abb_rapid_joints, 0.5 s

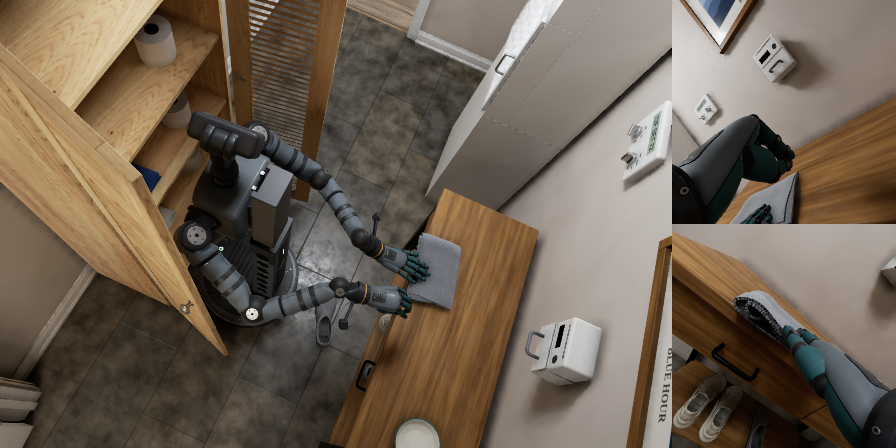R joints -57 12 -127 65 -5 -58 -53, -544 -99 781, -35 -2 -94, -94 -7 35, 30, tips 56 104 74, 26 144 96, 5 154 101, -18 145 97, -39 121 88. L joints -65 23 -126 75 -10 -38 -48, -589 100 948, -69 -15 -71, 69 15 -70, 0, tips 13 -40 124, 22 -49 125, 5 -50 125, -13 -51 122, -27 -53 109. Torso joints 604. Camera -346 549 2402, 4 -39 -92, -91 -39 13
T_ROB_R: MoveAbsJ [-56.6,11.5,-126.7,64.8,-5.2,-57.6,-53.4], vmax, fine, tool0;
T_ROB_R: g_MoveTo 30.4;
T_ROB_R: Set_thumb [55.7,103.5,74.5];
T_ROB_R: Set_index [26.5,143.9,96.2];
T_ROB_R: Set_middle [4.5,153.9,101.3];
T_ROB_R: Set_ring [-17.8,145.2,97.1];
T_ROB_R: Set_little [-39.3,120.7,88.1];
T_ROB_L: MoveAbsJ [-65.3,23.0,-126.2,75.4,-9.8,-37.8,-48.0], vmax, fine, tool0;
T_ROB_L: g_MoveTo 0.0;
T_ROB_L: Set_thumb [13.4,-40.3,123.8];
T_ROB_L: Set_index [22.3,-48.6,125.0];
T_ROB_L: Set_middle [4.5,-49.9,125.3];
T_ROB_L: Set_ring [-12.6,-51.1,121.9];
T_ROB_L: Set_little [-27.2,-52.6,109.4];
Set_torso [604.1];

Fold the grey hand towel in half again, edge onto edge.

T_ROB_R: MoveAbsJ [-57.4,11.0,-126.4,62.3,-6.2,-56.1,-52.1], vmax, fine, tool0;
T_ROB_R: g_MoveTo 29.5;
T_ROB_R: Set_index [26.4,143.6,96.5];
T_ROB_R: Set_middle [4.3,153.8,101.5];
T_ROB_R: Set_ring [-17.9,144.8,97.6];
T_ROB_R: Set_little [-40.4,124.0,82.8];
T_ROB_L: MoveAbsJ [-65.4,22.9,-126.2,75.2,-9.9,-37.7,-48.0], vmax, fine, tool0;
T_ROB_L: Set_thumb [13.8,-43.2,122.2];
T_ROB_L: Set_index [22.6,-50.7,125.0];
T_ROB_L: Set_middle [3.7,-49.0,124.8];
T_ROB_L: Set_ring [-12.6,-51.6,121.9];
T_ROB_L: Set_little [-28.0,-53.4,109.3];
